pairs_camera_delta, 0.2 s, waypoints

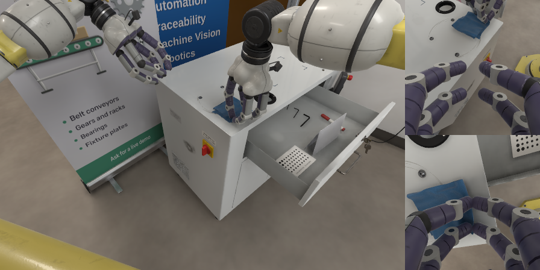R 147 -80 808, -3 62 78, 42 72 -55, 0, tips 29 -9 233, 29 10 233, -29 11 236, -29 -13 237. L -167 -245 832, 68 63 36, -28 68 -67, 22, tips 30 24 234, 29 -24 235, -29 -24 235, -29 24 235. Camera 1401, 0 -70 -71

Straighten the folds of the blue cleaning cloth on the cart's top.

R: position x=+10 y=+28 z=-28 rotation rx=+22.6 ry=-4.1 rz=+10.5 thumb thumb_x=+0 thumb_y=+16 thumb_z=-8 index index_x=+0 index_y=-23 index_z=-12 middle middle_x=+0 middle_y=-30 middle_z=-15 ring ring_x=+0 ring_y=+32 ring_z=-17 | L: position x=+0 y=+1 z=+0 rotation rx=-0.1 ry=+0.0 rz=+0.1 grip=+1 thumb thumb_x=+0 thumb_y=+0 thumb_z=+0 index index_x=+0 index_y=+0 index_z=+0 middle middle_x=+0 middle_y=-1 middle_z=+0 ring ring_x=+0 ring_y=+0 ring_z=+0
